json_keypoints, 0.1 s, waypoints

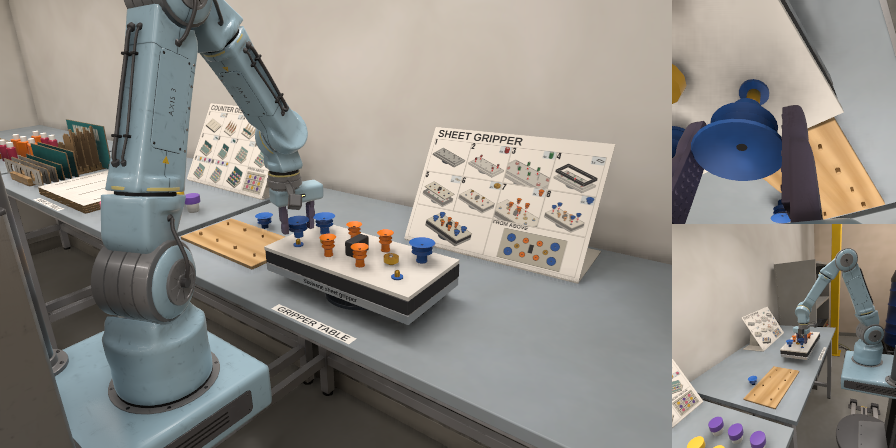R 412 77 987, -1 1 -100, -94 33 1, 46. Base. Camera -243 -644 1370, 69 62 -37, 66 -75 -4
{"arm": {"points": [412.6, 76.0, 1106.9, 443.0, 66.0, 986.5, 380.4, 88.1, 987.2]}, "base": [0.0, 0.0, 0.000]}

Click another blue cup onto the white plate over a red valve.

{"arm": {"points": [413.6, 75.1, 1099.7, 433.9, 68.8, 978.9, 385.3, 86.0, 980.8]}, "base": [0.0, -0.4, 0.000]}
